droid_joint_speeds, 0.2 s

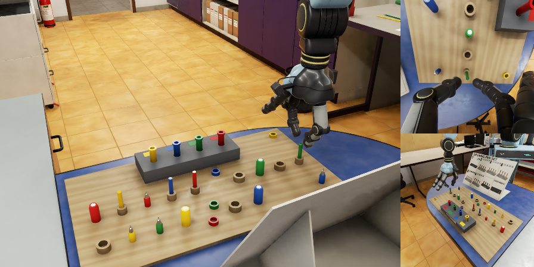R joints 46 39 -3 116 9 21 -19, 458 -449 97, 6 -4 -100, 79 -61 7, 24, tips 0 -25 176, 30 121 161, 0 22 178, -30 122 159. Torso joints 530. Camera 254 378 566, 44 -75 -49, -87 -49 -3

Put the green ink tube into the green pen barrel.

[0.00, 0.05, 0.01, -0.02, 0.00, -0.03, 0.00, 0.85, 0.000, 0.000, 0.000, 0.000, 0.000, 0.000, 0.000, 0.000, 0.000, 0.000, 0.000, 0.000, 0.000]
